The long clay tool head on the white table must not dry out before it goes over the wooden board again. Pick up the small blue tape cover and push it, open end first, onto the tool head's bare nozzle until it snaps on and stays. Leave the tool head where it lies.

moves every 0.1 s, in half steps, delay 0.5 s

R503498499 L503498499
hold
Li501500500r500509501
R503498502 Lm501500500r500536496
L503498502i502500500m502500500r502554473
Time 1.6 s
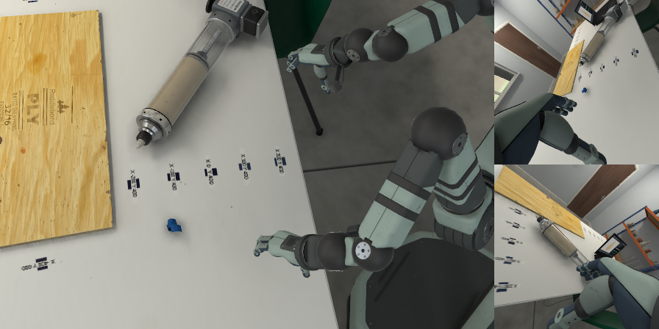C559 R554865525500600500419500559081t513490603i518589604m503589605r489590602e636799530 L538869416500600500581500441081t513510603i518411604m503411605r489410602e595782434

Lr502546457
Lr502524461
hold
Lr500501493
Lr500500496
R503504499 L503502499r500499496
R503516499e498518499 L503514499e498518499
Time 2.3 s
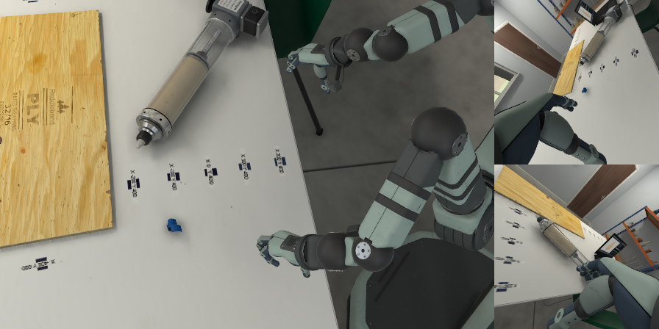C559 R554865525500600500419500559081t513490603i518589604m503589605r489590602e636799530 L538869417500600500581500441081t513510603i520411604m505411605r491466571e595782434

R503532499e498536499 L502532501e499536502
R503544502e497546501 L502544501e497546501
R503552502e496548502 L502552501e492546498
R502548501e497546501 L504548500e494544499
R503542499e498544499 L504542500e497544501
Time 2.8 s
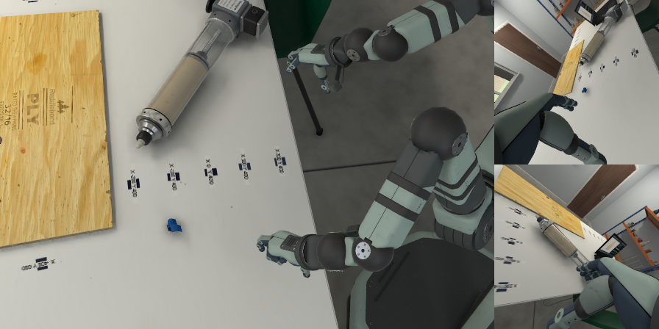C559 R554866525500600500419500559081t513490603i518589604m503589605r489590602e636800530 L538870416500600500581500441081t513511603i520411604m505411605r491467556e595784434

R504538500e498544499 L504538500e499542502
R504540500e498544499 L503540502e497544501
R502540501e498544499 L502540501e497542501
R502538501e498542499 L502536501e500542500
R503526499e502538497 L503524499e506538501
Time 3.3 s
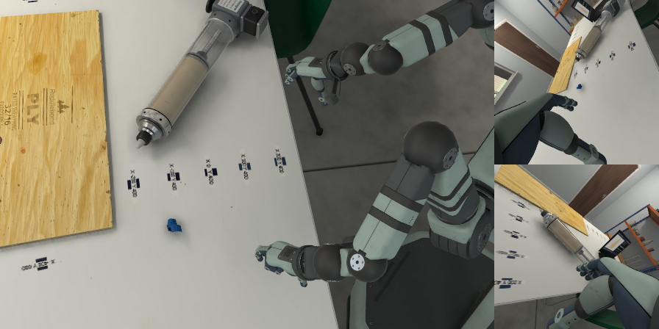C559 R553879525500600500419500559081t513490603i518589604m503589605r489590602e636812531 L538882417500600500581500441081t513511603i520411604m505411605r491466556e594796433

R504510500 L503510499
hold
hold
hold
hold
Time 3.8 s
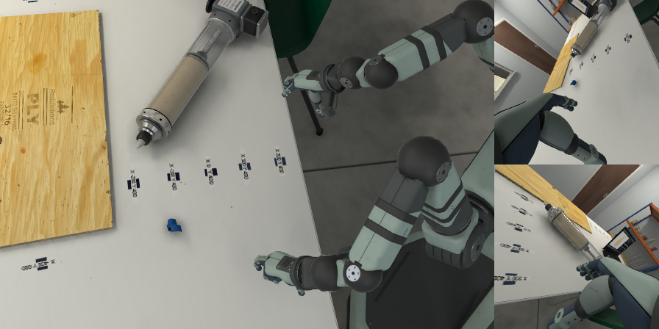C559 R554890525500600500419500559081t513490603i518589604m503589605r489590602e636823531 L538893417500600500581500441081t513511603i520411604m505411605r491466556e594807434

L490502510500494500500t500498501i500504501m500502500e485510519
L476504521500488500500t500495501i500508501m500505500e473518540
L460508534500482500500t500492501i500511501m500508500
L449512545499478502500t500490501i500511500m500510500
L440514549499474502500t500489500i500511500m500511500
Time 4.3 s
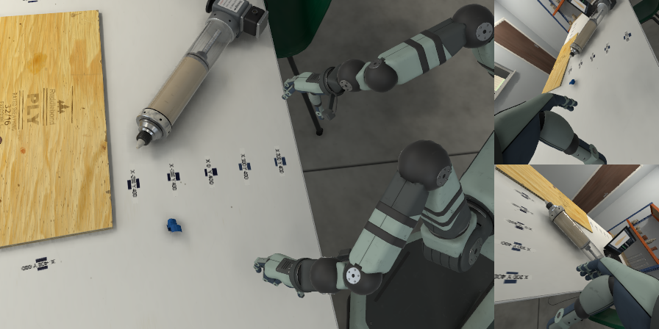C559 R554890525500600500419500559081t513490603i518589604m503589605r489590602e636824531 L538894417500600500581500441081t513511603i520411604m505411605r491466556e595807434

L433516552500470500500t500489500i500504500m500511500
L428516553502468501500t500496500i500504500m500505500
L427516555501468503500t500496500m500505500
L426516557499468502500t500495500i500503500m500501500
L428516558499468502500t500485499i500507500m500506499r500499498
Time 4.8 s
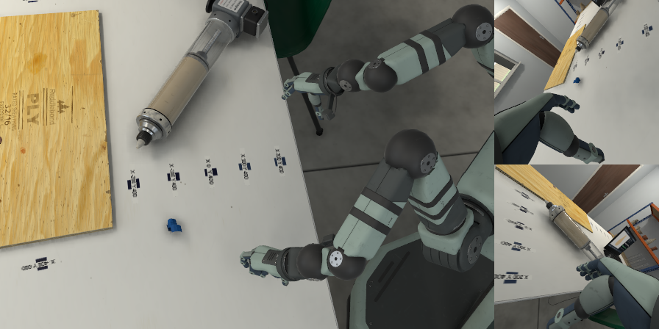C559 R554890525500600500419500559081t513490603i518589604m503589605r489590602e636824531 L528896424500600500589500454067t513501605i520424605m505420605r491466556e589812446

L429516556501468503500t500499500i501500500m500501500r501500500
L429516556501468503500i500499500
L429516556500468500500r500500501
L431516553500470500500
L435516548499472502500
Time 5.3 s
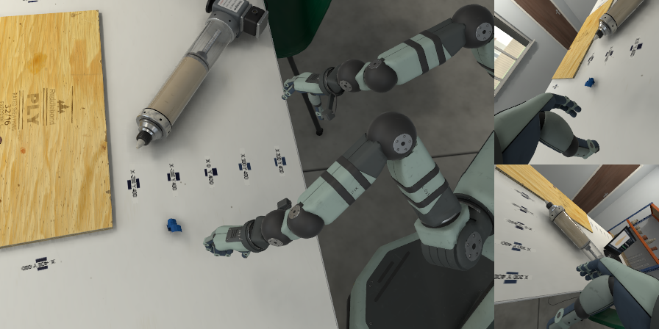C559 R554890525500600500419500559081t513490603i518589604m503589605r489590602e636824530 L507901439501600500598499481050t513492605i520430605m505428605r491466555e584821461

L445514544501474503500
L457508535501478503500
L470504524499486502500
L484502512499494502500
hold
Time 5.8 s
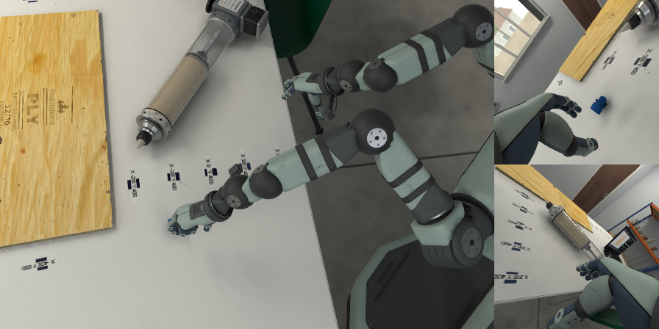C559 R554890525500600500419500559081t513490603i518589604m503589605r489590602e636824530 L488906454501600500599499510049t513492605i520430605m505430605r492466555e576833467

hold
L504496500500500500500
hold
hold
hold
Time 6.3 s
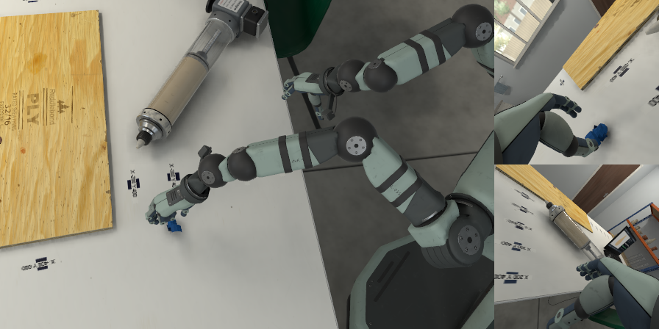C559 R554890525500600500419500559081t513490603i518589604m503589605r489590602e636824530 L478909461500600500597500524049t513492605i520430605m505430605r491466555e572839467

hold
L504498500
hold
L504496500
hold
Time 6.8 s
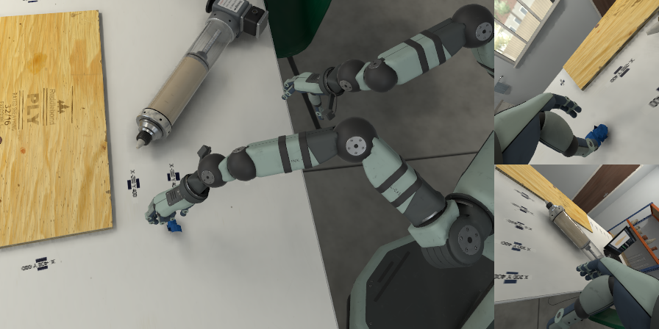C559 R554890525500600500419500559081t513490603i518589604m503589605r489590602e636824530 L478909461500600500597500524049t513492605i520430605m505430605r491466555e572839467

hold
hold
L502504501t500496500i500503500m500503500
L502510504i500501500m500502500
L502518504t500492500i500504500m500504500r500500498
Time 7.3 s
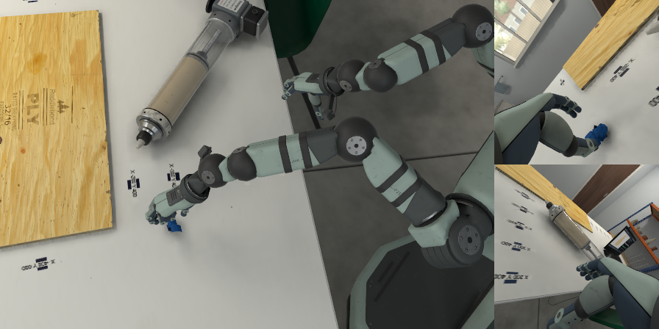C559 R554890525500600500419500559081t513490603i518589604m503589605r489590602e636824530 L479908461500600500597500524049t513492605i520430605m505430605r491466555e572838468

L503524502t500498500i500502500m500502500r500501500
L503528502t500497500m500502500r500501500
L503530502t500502500r500500501
L505528503
L505524503
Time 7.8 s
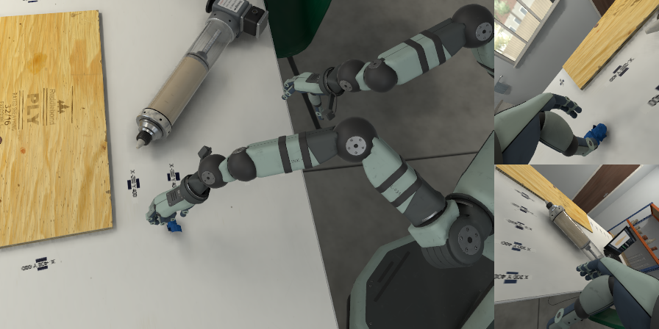C559 R554890525500600500419500559081t513490603i518589604m503589605r489590602e636824530 L479910461500600500597500524045t513489605i520431605m505432605r491466555e572840468

L505518503
L503514502
L503506502
hold
hold
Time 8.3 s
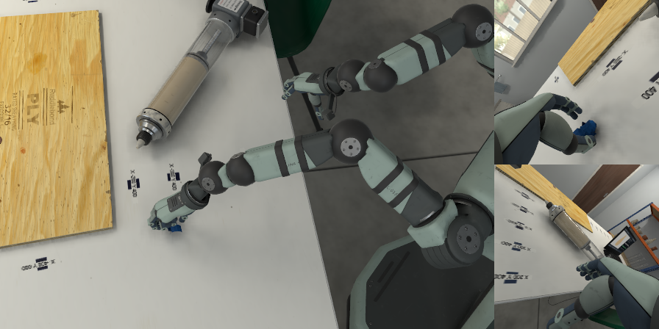C559 R554890525500600500419500559081t513490603i518589604m503589605r489590602e636824530 L479918462500600500597500524041t513487605i520433606m505434605r491466555e570843469

Lt500498500i500502500m500502500
Lt500495500i500505500m500505500
Lm500505500
Lt500495500i500505500m500505500
Lt500495500i500506500m500505500
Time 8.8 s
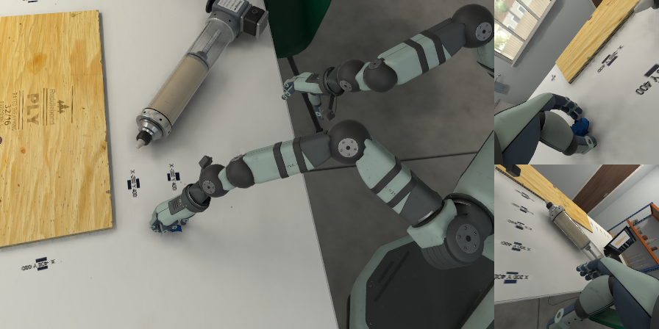C559 R554890525500600500419500559081t513490603i518589604m503589605r489590602e636824530 L479921462500600500597500524042t513488605i520433606m505434605r491466555e570844470

Li500506500m500505500
Lt500495500i500506500m500505500
Lt500495500i500506500m500505500
Lt500495500i500506500m500505500
Lt500495500i500506500m500505500
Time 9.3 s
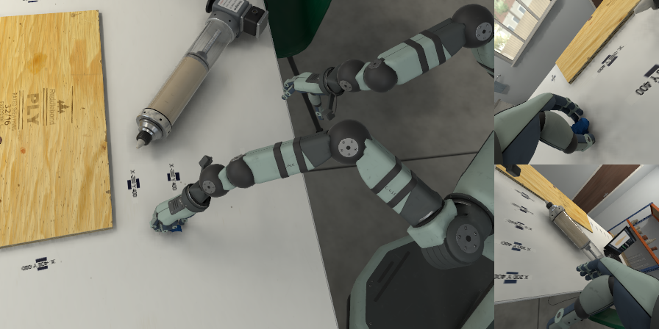C559 R554890525500600500419500559081t513490603i518589604m503589605r489590602e636824530 L479921462500600500597500524031t513483605i520439606m505439605r491466555e570844470

Lt500495500i500506500m500505500
Lt500495500i500506500m500505500
Lt500499500i500507500m500501500
Lt500495499i500503499m500502499
Lt500490497i499503498m500504498r500500498
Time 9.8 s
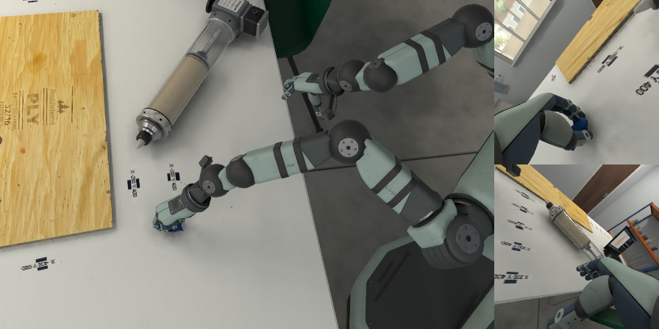C559 R554890525500600500419500559081t513490603i518589604m503589605r489590602e636824530 L479921462500600500597500524016t513476605i520448606m505447605r491466555e570844470

Lt501485495i499503497m500506497
L502490501r500500497
L502482501i499504499m500508497
L506480501502494501500r500500498
L513484501500488500500m499509496r500500498
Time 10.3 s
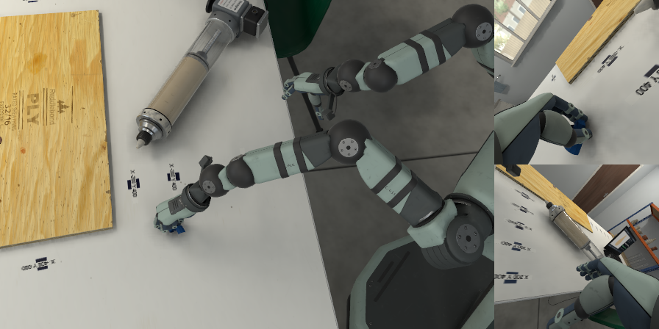C559 R554890525500600500419500559081t513490603i518589604m503589605r489590602e636824530 L479921462500600500597500524010t513475605i520454606m505449606r491466555e570844470

L517490503500482500500
L517492503500476500500t500489497r500500498
L520492505500470500500
L523494504500468500500r500499498
L525496505500468500500
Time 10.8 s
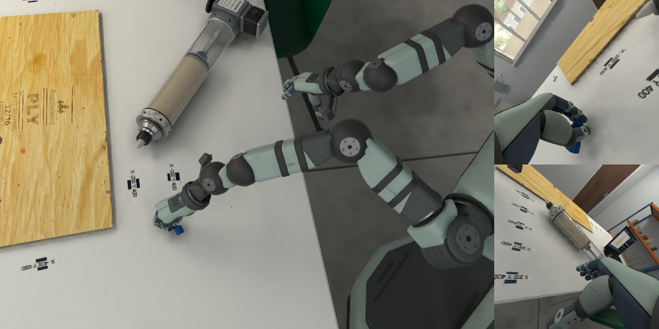C559 R554890525500600500419500559081t513490603i518589604m503589605r489590602e636824530 L480918462500600500596500527007t514471604i520455605m506449606r491466552e572842470

L525496505500468500500
L524496507500466500500r500499498
L522498506500466500500
L523498504500466500500
L525498505498468499500
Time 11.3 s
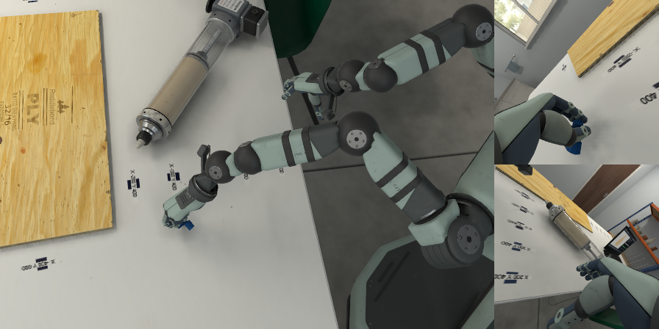C559 R554890525500600500419500559081t513490603i518589604m503589605r489590602e636824530 L485917463500600500587500550007t514471604i519455605m505449605r491466549e575842474

L524496507498468499500
L524498507500468500500
L525500505500466500500t498489496i500502499m500509496r500499500
L525502505500468500500
L522502506500470500500
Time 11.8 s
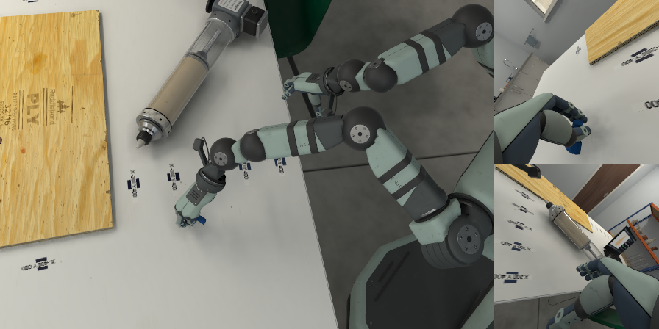C559 R554890525500600500419500559081t513490603i518589604m503589605r489590602e636824530 L490916464500600501567500574006t514471604i519455605m505449605r491464547e578842477

L520502505500474500500m500508497
L516504504500480500500
L512506502500484500500
L508510502
L504514500
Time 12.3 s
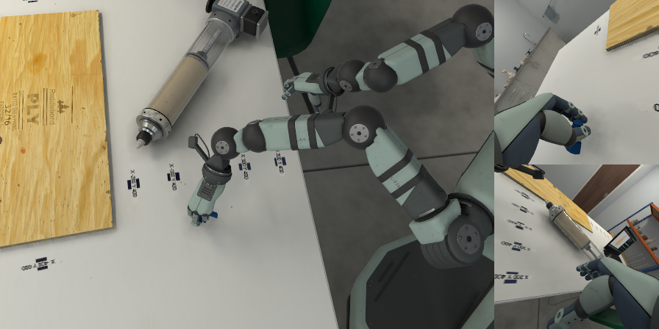C559 R554890525500600500419500559081t513490603i518589604m503589605r489590602e636824530 L496917466500600500544500590006t513471604i520455605m505449605r491464547e578843478

L503512499
L502506501m500510496
hold
hold
hold
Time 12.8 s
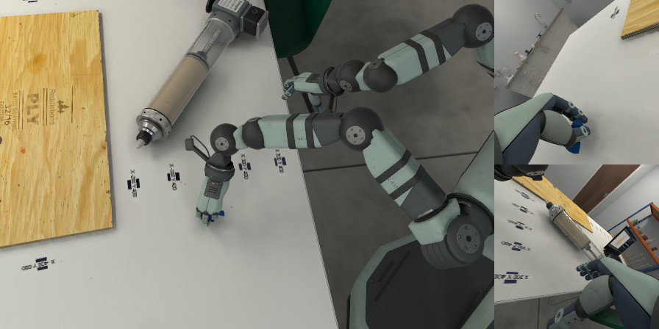C559 R554890525500600500419500559081t513490603i518589604m503589605r489590602e636824530 L499919467500600500528500596006t513471604i520455605m505449606r491463547e576845478

Lt500495499i500501500m499505498
Lt501500500i500499500m499500500
Lt500501500m500499500
Li500499500
L503500499t500501500i500499500m501499500
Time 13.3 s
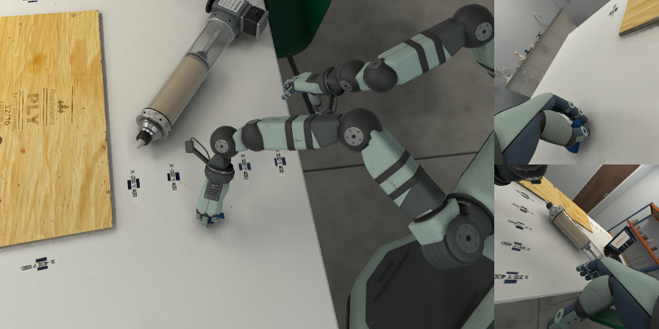C559 R554890525500600500419500559081t513490603i518589604m503589605r489590602e636824530 L499921467500600500528500596006t513471604i520456605m506449606r491463547e576846478

Li500498500
L503498499t500505500i500494500m500495500
Lt500509500i500488501m499492499r500501504
Lt500511500i500486501m499490499
Lt500512500i500485500m499490499r500501504
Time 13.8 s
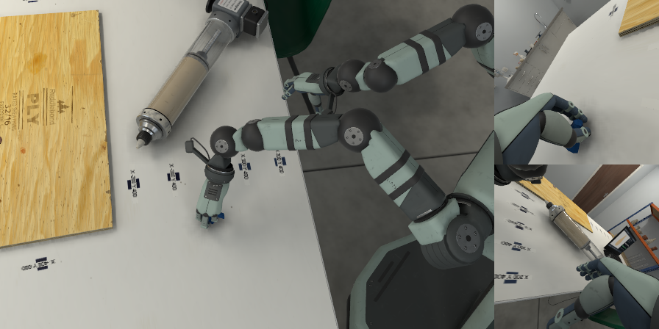C559 R554890525500600500419500559081t513490603i518589604m503589605r489590602e636824530 L499921467500600500528500596009t513473604i520455605m506447606r491463547e576846478

Lt500512500i500487500m500490500r500501504
Lt500509500i500490500m500492500r500501504
Lt500505500
Li500497500r500501502
hold
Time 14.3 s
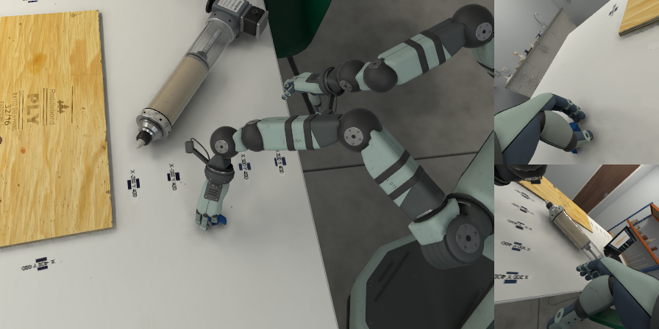C559 R554890525500600500419500559081t513490603i518589604m503589605r489590602e636824530 L499921467500600500528500596029t513482605i520442606m505438605r491464550e576846478

hold
L503494499
L503486499
L501476498
L501466498
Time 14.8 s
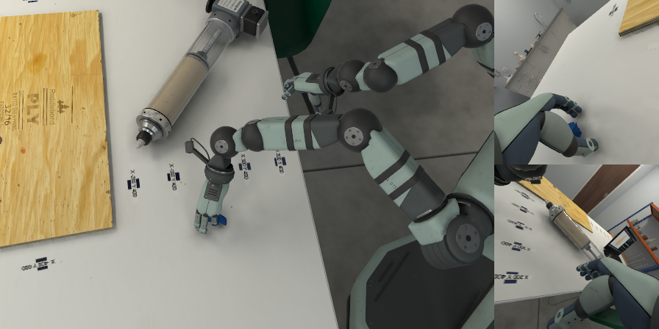C559 R554890525500600500419500559081t513490603i518589604m503589605r489590602e636824530 L499921467500600500528500596050t513492605i520430606m505429605r491466555e576846478

L503462499500504500500
L506464501500510500500
L508468502500520500500
L506474501500528500500
L506480501500534500500
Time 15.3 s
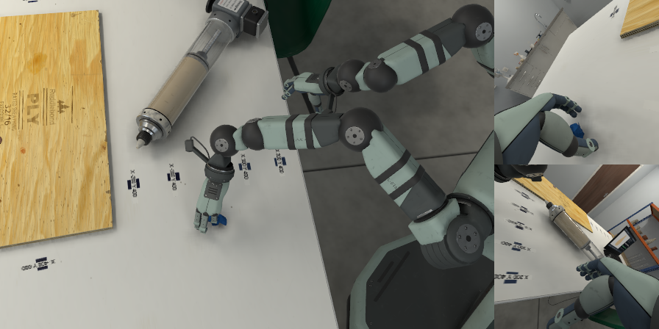C559 R554890525500600500419500559081t513490603i518589604m503589605r489590602e636824530 L499917467500600500528500596050t513492605i520430606m505429605r491466555e577844478

L504486500499534502500
L504492500499536502500
L503498502500536500500
L502498501500534500500
L502498501500534500500
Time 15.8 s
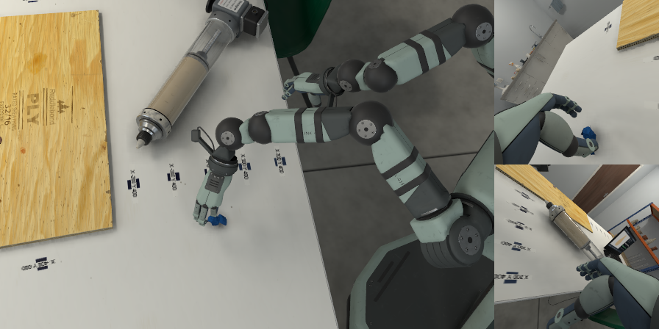C559 R554890525500600500419500559081t513490603i518589604m503589605r489590602e636824530 L499909467500600501544499590050t513492605i520430606m505429605r491466555e583837478

L502498501500536500500
L503498499500536500500e502482485
L503498499500534500500e498476476
L503498499502534501500
L503500499502534501500
